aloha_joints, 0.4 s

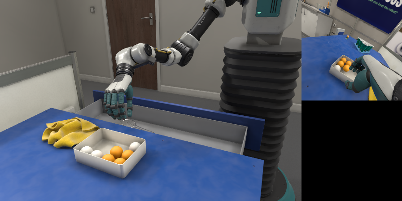R joints 28 28 80 51 -55 -14, 622 -359 245, 27 26 -93, 95 11 30, 36, tips 15 21 125, 21 72 125, 4 73 125, -12 74 122, -28 74 109. Torso joints 339. Camera 1156 29 578, -80 -44 -40, -46 88 -4
[0.486, 0.487, 1.390, 0.882, -0.965, -0.245, 0.38, 0.015, 0.021, 0.125, 0.021, 0.072, 0.125, 0.004, 0.073, 0.125, -0.012, 0.074, 0.122, -0.028, 0.074, 0.109, 0.339]

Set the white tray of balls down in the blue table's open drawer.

[0.658, 0.387, 1.113, 0.787, -0.983, -0.470, 0.22, 0.016, 0.030, 0.123, 0.021, 0.066, 0.124, 0.004, 0.070, 0.124, -0.012, 0.071, 0.122, -0.027, 0.073, 0.109, 0.339]
